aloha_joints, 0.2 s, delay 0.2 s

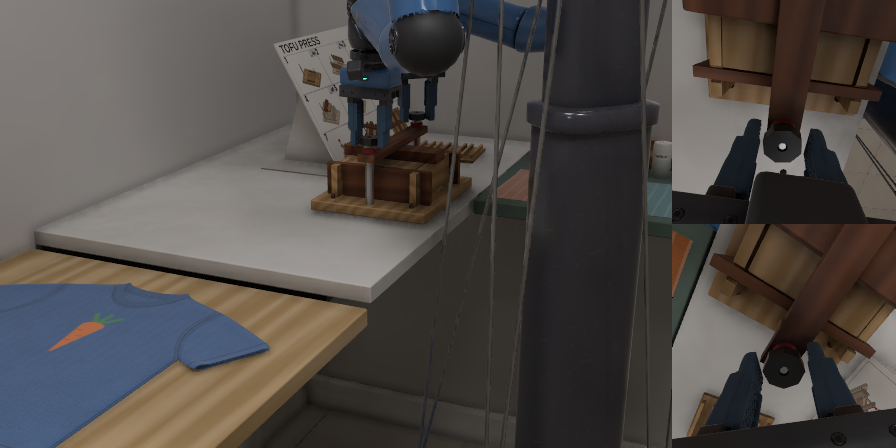R joints -38 9 95 0 -103 42, 400 38 141, 0 0 -100, 7 100 0, 42. L joints -8 -31 130 0 -99 -41, 243 196 141, 0 1 -100, -75 -67 0, 42. Torso joints 845. Base. Camera -1214 757 506, 90 -31 -32, -33 -94 -1
[-0.131, -0.540, 2.276, -0.007, -1.736, -0.712, 0.44, -0.668, 0.148, 1.659, 0.002, -1.804, 0.735, 0.44, 0.845, 0.000, 0.000, 0.000]

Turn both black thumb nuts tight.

[-0.121, -0.543, 2.274, -0.001, -1.729, 0.181, 0.44, -0.670, 0.154, 1.650, -0.002, -1.809, -0.165, 0.44, 0.845, 0.000, 0.000, 0.000]
